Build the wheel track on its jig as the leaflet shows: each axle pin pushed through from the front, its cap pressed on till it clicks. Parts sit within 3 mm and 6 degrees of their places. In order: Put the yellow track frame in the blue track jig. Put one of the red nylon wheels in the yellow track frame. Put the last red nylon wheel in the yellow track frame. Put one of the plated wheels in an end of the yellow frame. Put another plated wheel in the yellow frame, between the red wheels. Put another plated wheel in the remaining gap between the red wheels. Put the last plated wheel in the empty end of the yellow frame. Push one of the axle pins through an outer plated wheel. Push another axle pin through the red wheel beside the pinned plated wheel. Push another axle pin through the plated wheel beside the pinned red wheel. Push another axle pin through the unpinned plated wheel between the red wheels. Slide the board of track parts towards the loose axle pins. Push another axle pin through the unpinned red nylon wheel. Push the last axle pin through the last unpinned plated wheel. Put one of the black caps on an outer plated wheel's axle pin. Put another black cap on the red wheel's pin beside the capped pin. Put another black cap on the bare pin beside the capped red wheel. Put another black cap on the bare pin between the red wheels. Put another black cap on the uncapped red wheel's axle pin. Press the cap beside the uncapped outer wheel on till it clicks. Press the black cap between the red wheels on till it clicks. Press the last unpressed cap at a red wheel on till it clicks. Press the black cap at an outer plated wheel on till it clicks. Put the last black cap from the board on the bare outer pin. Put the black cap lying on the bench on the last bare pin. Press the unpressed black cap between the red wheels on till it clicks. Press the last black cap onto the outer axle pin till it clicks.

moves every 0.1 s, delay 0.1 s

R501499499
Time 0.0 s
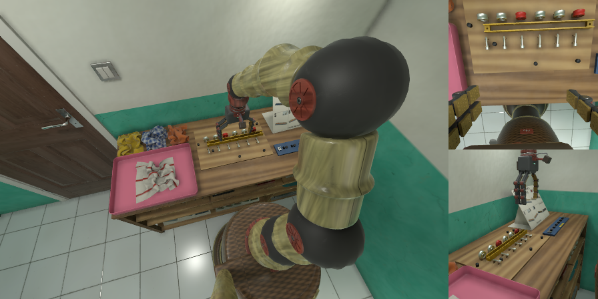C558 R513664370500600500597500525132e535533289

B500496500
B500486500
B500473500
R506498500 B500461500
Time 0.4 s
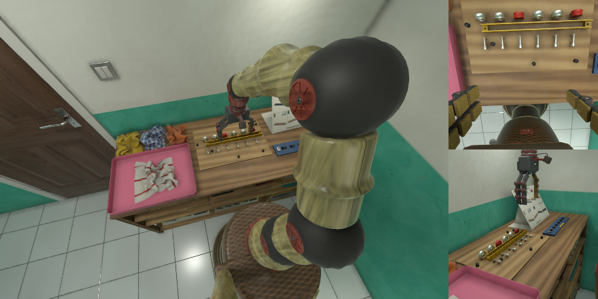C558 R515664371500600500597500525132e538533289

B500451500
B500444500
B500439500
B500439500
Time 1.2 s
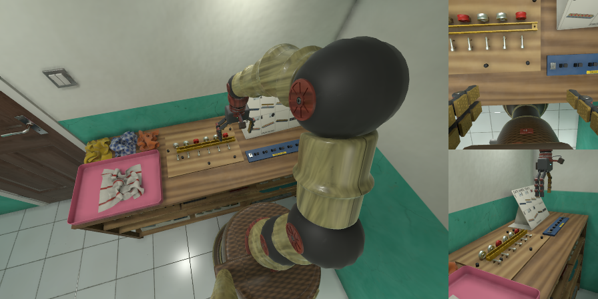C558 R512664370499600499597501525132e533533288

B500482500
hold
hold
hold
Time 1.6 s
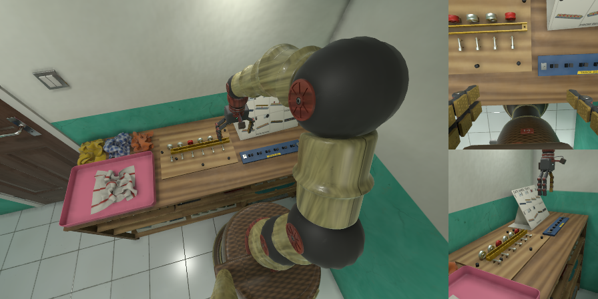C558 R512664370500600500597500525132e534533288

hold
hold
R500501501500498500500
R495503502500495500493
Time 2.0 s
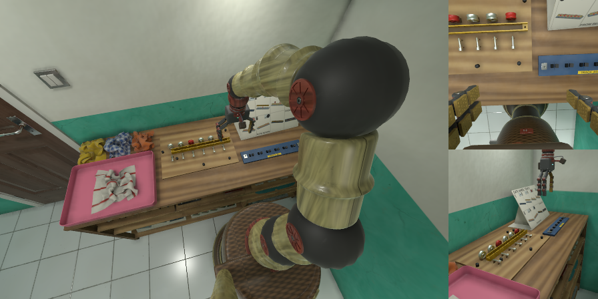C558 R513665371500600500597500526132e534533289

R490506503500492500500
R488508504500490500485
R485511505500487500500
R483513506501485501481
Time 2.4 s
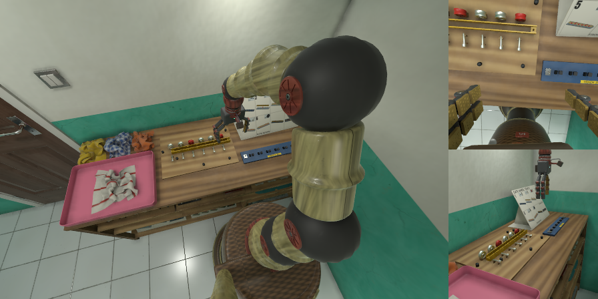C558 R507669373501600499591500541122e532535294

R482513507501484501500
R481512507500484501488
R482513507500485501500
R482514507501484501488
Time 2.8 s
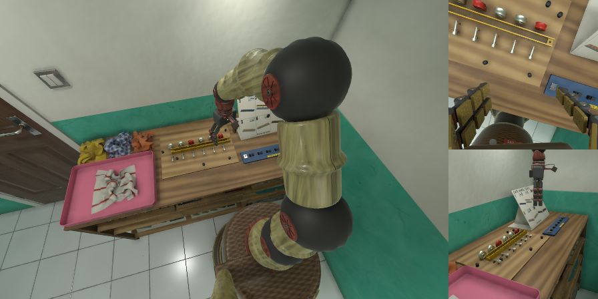C558 R499675376500600499579500561102e527539300

R482514506501484500500
R482513507500484500488
R482513507500484501500
R482514507500484501488
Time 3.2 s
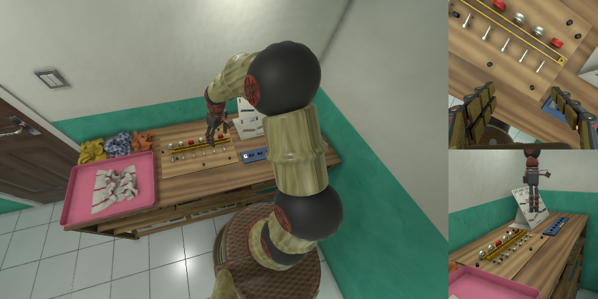C558 R491682379500600499562500579087e522543307

R482514507501485501500
R481513507501485501489
R481513507500484501500
R481513508500484501488
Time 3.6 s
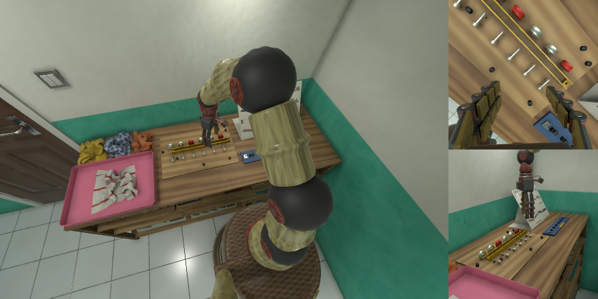C558 R482689383500600499541501591073e516548313

R482513508501484501500
R482513507501484501488
R482513507501484500500
R482513507500484500489
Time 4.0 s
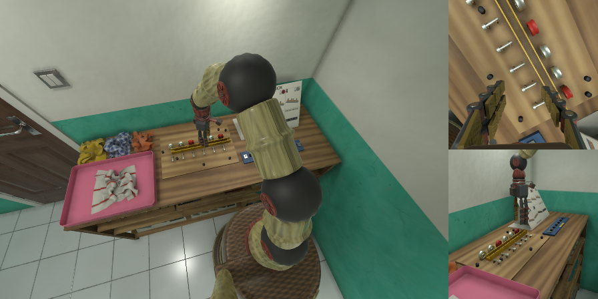C558 R474695386500600499518500598057e510554318

R482513507500484501500
R483513507501485501490
R484512506501486501500
R485511506500487501492
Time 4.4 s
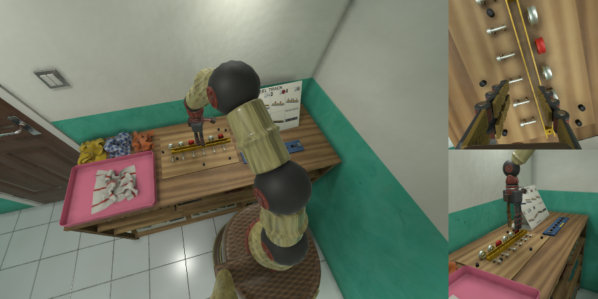C558 R466702389500600499495501600044e505560323

R487509505500488501500
R489508504501490500496
R491505503501492500500
R494504502500494501500
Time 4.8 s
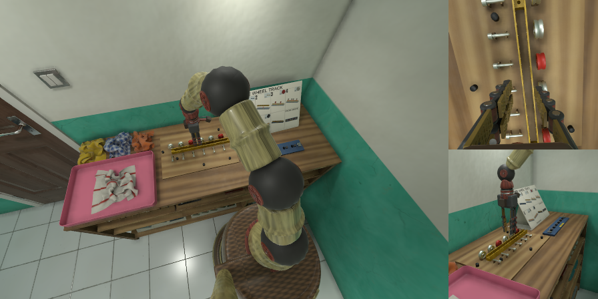C558 R461706392501600499479501598037e501565326

R496501502500496501500
R498500501
hold
R501499499501499500503
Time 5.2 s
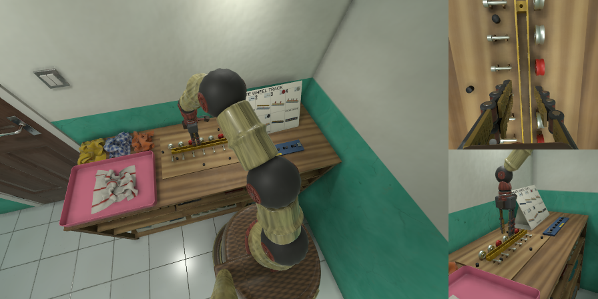C558 R459707392500600499476501597037e500566326

R501498499501499500503
R501498499500500500503
R501498499500501501503
R502499499500500501503
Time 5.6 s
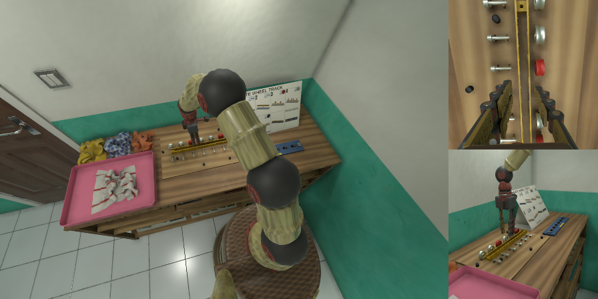C558 R459707393500600500475500597040e501566326

R502498499500500500496
hold
hold
R501498499500500500506
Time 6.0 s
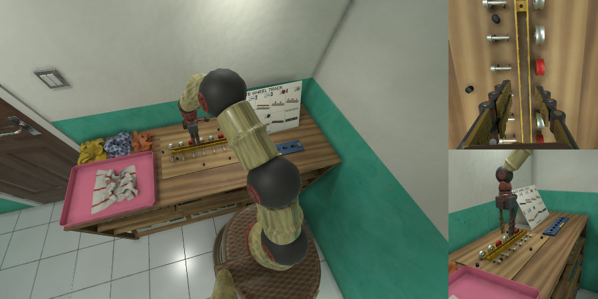C558 R459707392500600500475500597038e501566326

hold
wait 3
R502497499
R503497498
hold
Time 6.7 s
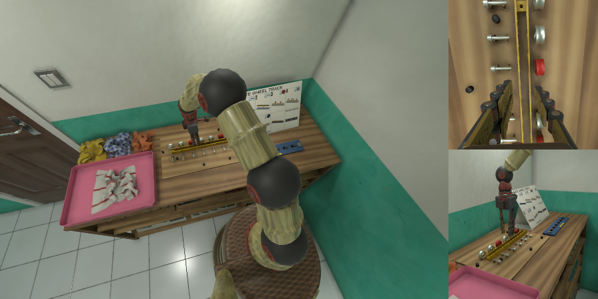C558 R459706392500600500475500597036e501566326

hold
R501498500
hold
R501500499
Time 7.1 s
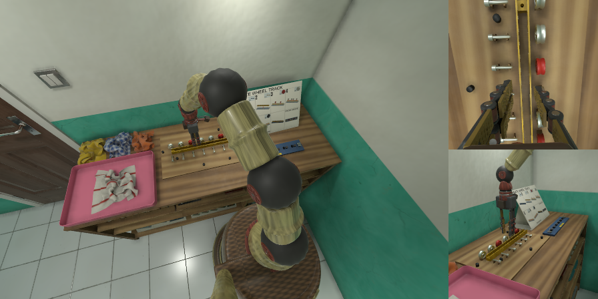C558 R460706392500600500475500597036e501566326

R501502499
R501504499
R501504500
R501504500
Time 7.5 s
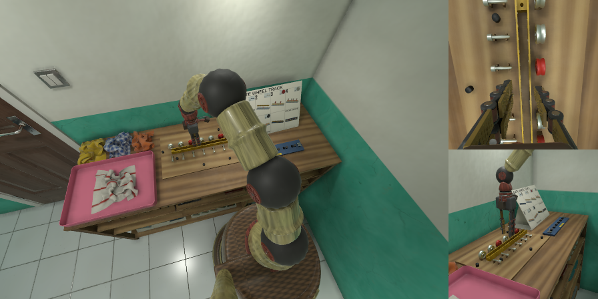C558 R460708392500600500475500597036e500567327

R501503500
R501503499
R501504499
R500504500
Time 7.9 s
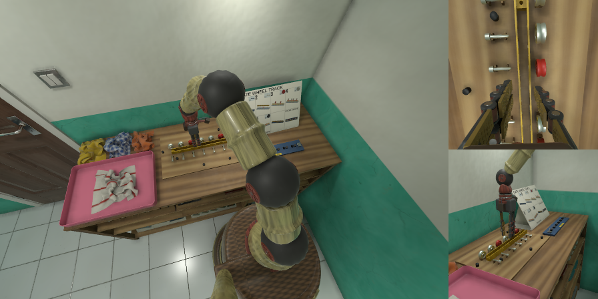C558 R460711392500600500475500597036e500568328

R500504500
R501504500
R501504499
R501504500
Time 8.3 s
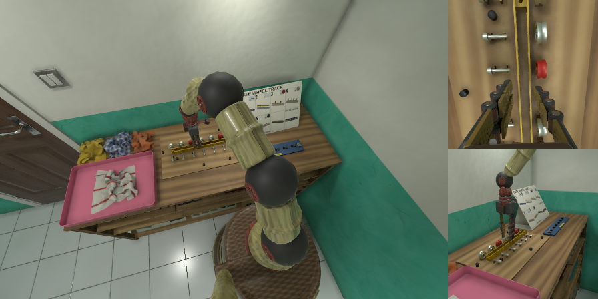C558 R459713393500600500475500597036e499570329

R501504500
R501504500
R501503500
R501503499
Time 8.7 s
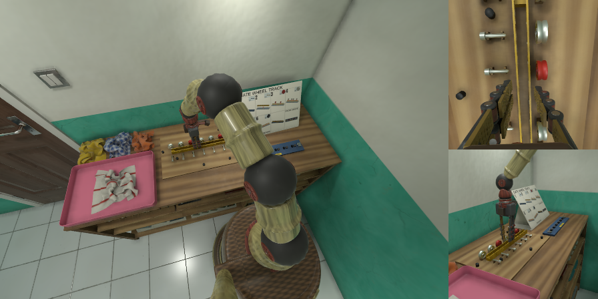C558 R459716393500600500475500597036e499572330

R501504499
R500504499
R500504500
R500504500
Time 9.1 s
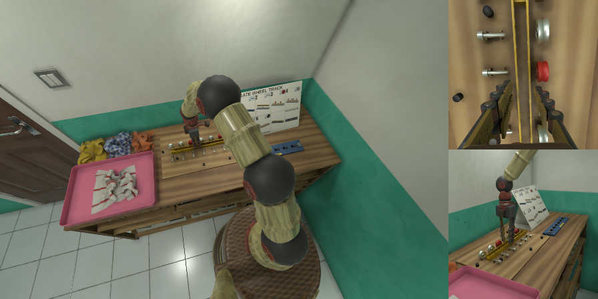C558 R459718393500600500475500597036e498573331

R501503499
R501503499
R501503499
R501504500
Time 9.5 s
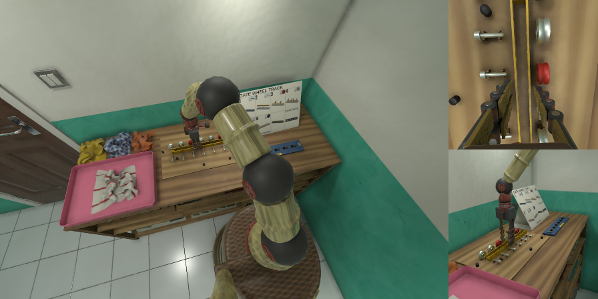C558 R459721393500600500475500597036e497575331

R500503500
hold
R501499499500499500500
hold
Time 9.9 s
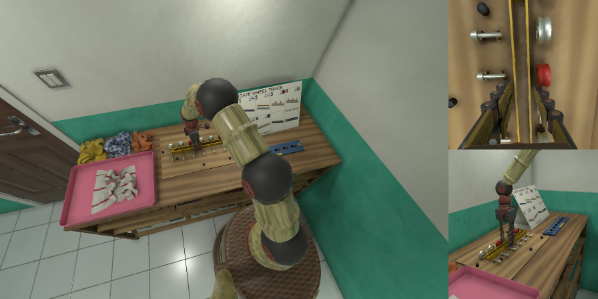C558 R459722393500600500475500597036e497576332

R501498500500500500500
R501498500500500500476
hold
hold
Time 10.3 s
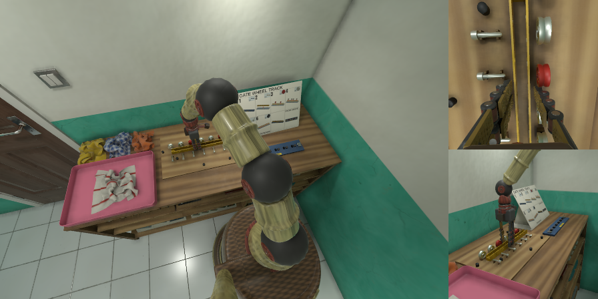C558 R459722393500600499474501597036e497576332

hold
hold
hold
hold
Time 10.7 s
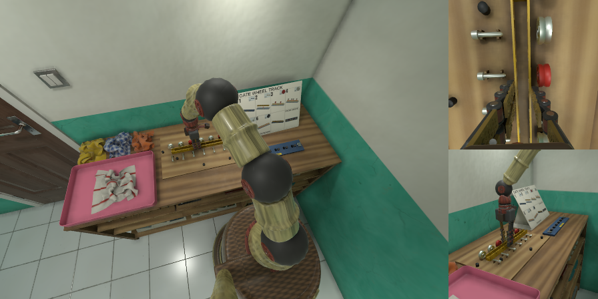C558 R459722393500600499475501597025e497576332

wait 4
R501498499500500500500
hold
hold
R501495499
R501492499
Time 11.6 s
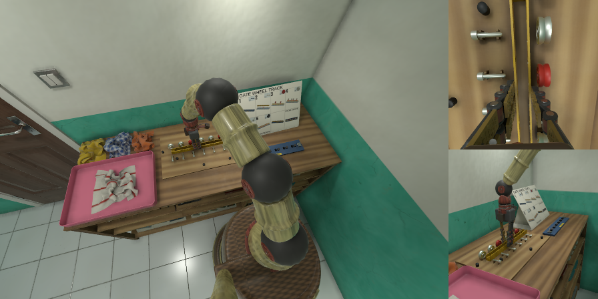C558 R459722393500600499475501597025e497576332

R501485500
R501479500
R503473499
R506471498
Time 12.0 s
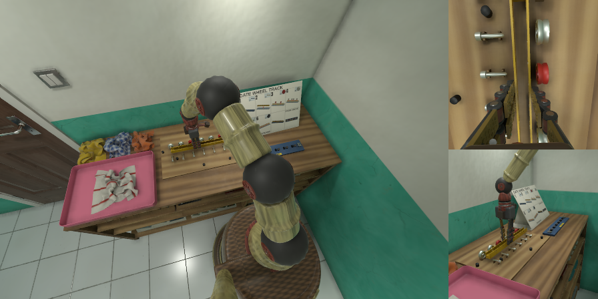C558 R459717393500600499475501597025e499571329

R514474494
R524480490
R534486486
R540489485
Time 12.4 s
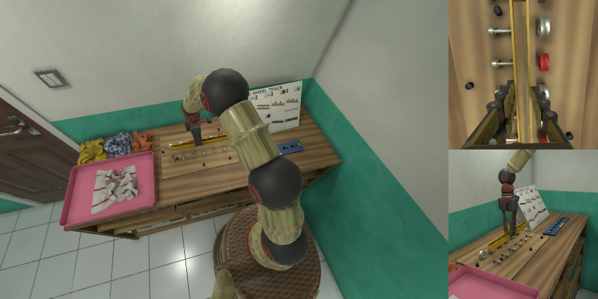C558 R466708390500600500475500597025e506563324

R543491484
R543492483
R542492483
R543493484
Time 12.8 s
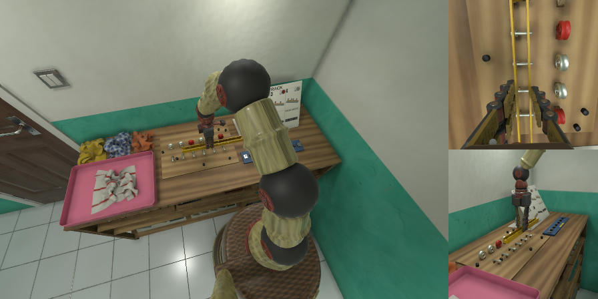C558 R484705383499600500475500597025e515556320

R543493488
R544495491
R546496496
R547497500
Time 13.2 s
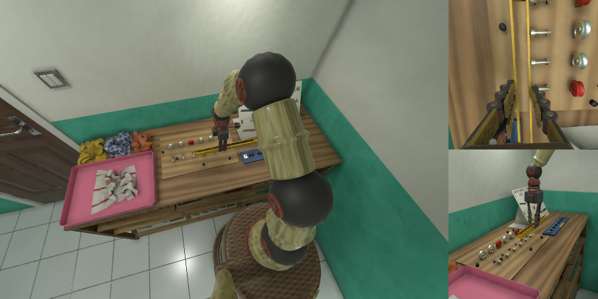C558 R502704379499600499475500597025e525552317

R547497503
R547498504
R546498504
R546498504
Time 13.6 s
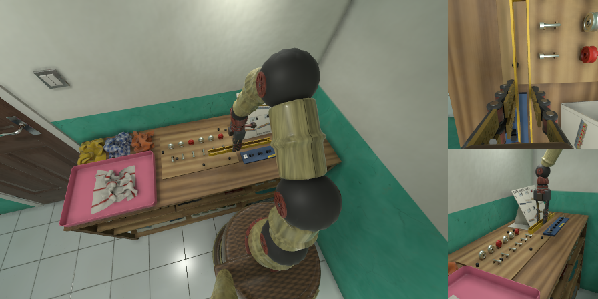C558 R522704380499600499475501597025e534551318

R546498504
R546498504
R546498504
R545498504
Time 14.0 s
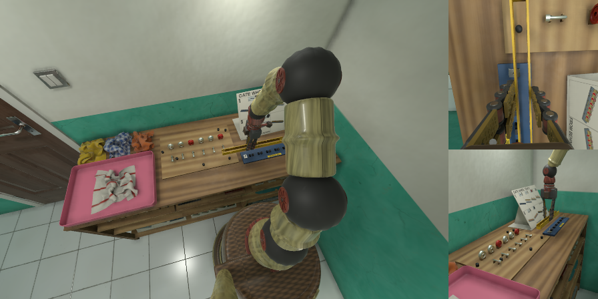C558 R541705382499600499475501597025e544551319

R542498504
R539498503
R534499503
R528501503
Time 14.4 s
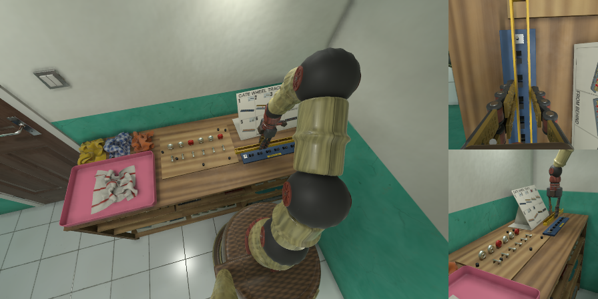C558 R559705383499600499475501597025e552553320

R521505502
R514509501
R509510500
R506509501
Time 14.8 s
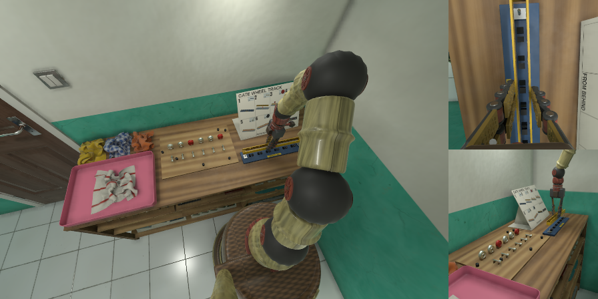C558 R567709384500600499475501597025e556556323

R504506500
R503503499
hold
hold
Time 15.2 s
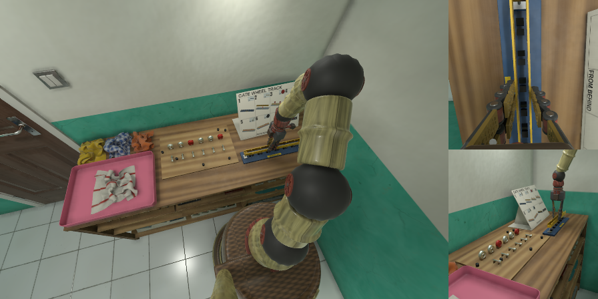C558 R569713384500600499475501597025e557558325

hold
hold
R499497499
R498497499
hold
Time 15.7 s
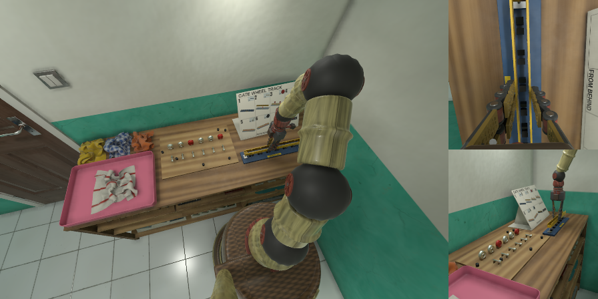C558 R569713384500600499475501597025e556558325

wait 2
R499497499
R499498498
R500499498
R500500498
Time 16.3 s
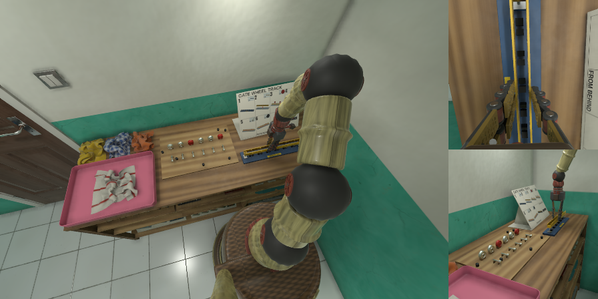C558 R569713384500600499475501597025e557558325

R500500499
R499500499
R499500499
R499500499
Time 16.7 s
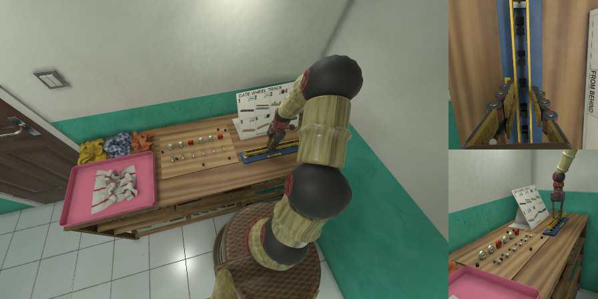C558 R569715384500600499475501597025e556559326

R499501499
R499503499
R499504499
R499503499
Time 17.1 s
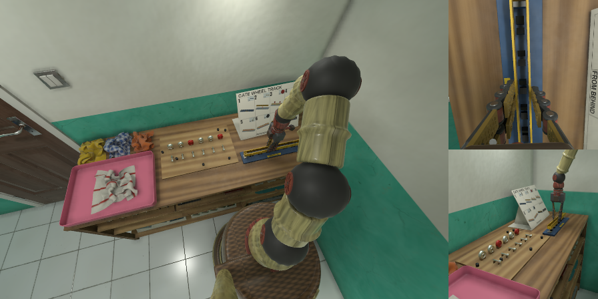C558 R569716385499600499475501597025e557560327

R499502499
R499501499
R499501499
R499501499
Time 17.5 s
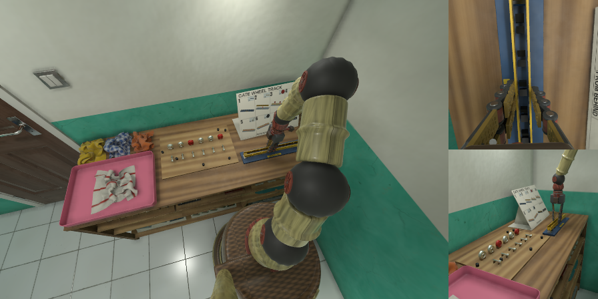C558 R569718384501600499475501597025e557561328

R499500499
R499500499
R499500499
R499500499
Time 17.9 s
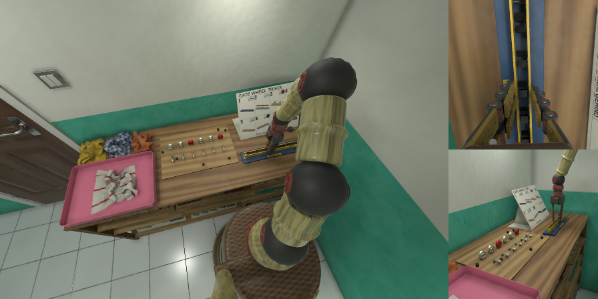C558 R569719384501600500475501597025e557562329

R499500499
R499501499
R499497499500500500500
hold
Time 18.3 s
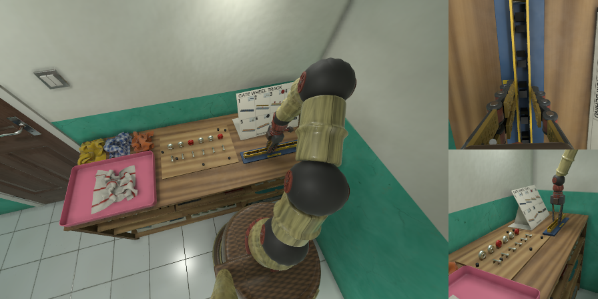C558 R569719385501600499475501597025e557562329

hold
hold
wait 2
R500498499500500501515
R500498500500500501511
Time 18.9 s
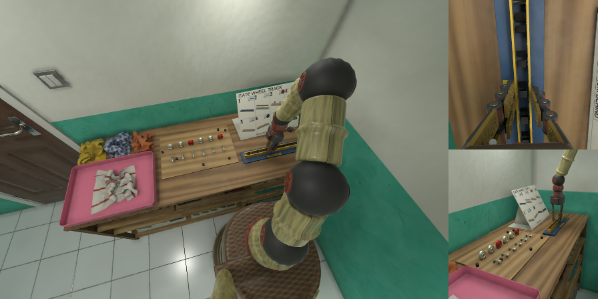C558 R569719384501600499475501597025e557562328

hold
hold
hold
R499499498
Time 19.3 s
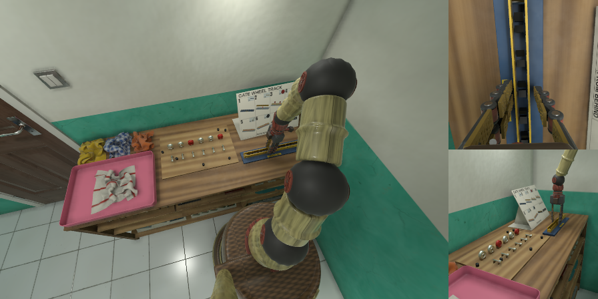C558 R569719385500600499475501597036e557562329

hold
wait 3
R499493498
R500486498
R500478499501500500500
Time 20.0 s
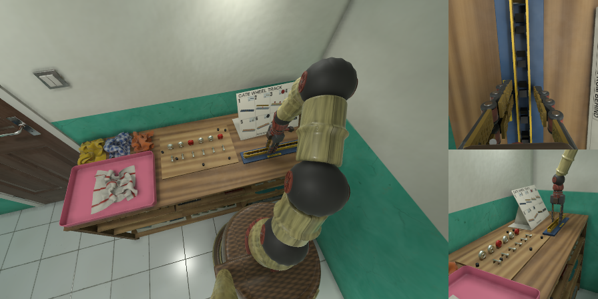C558 R569717384500600499475501597036e557560327

R499473499
R493472501
R486475504
R473483509
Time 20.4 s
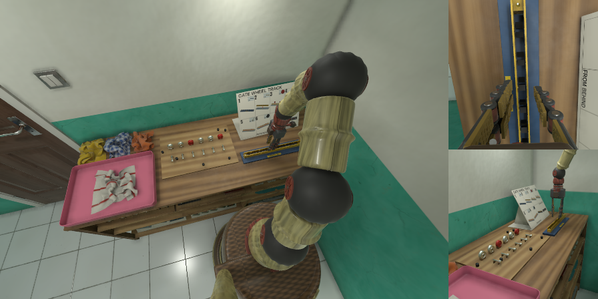C558 R566706386500600500475500597036e554554322

R462491513
R455496515
R453497515500500500503
R453497515
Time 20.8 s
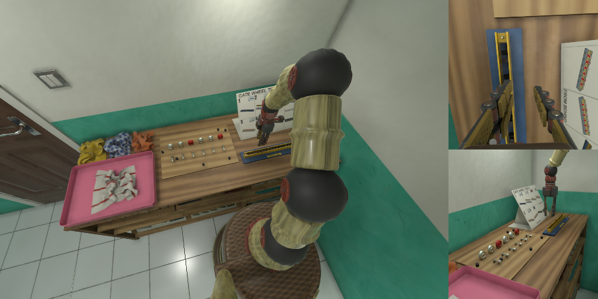C558 R548704392501600499475501597036e545554324

R453498514
R454498514
R454498515501500501503
R454497516501500501497
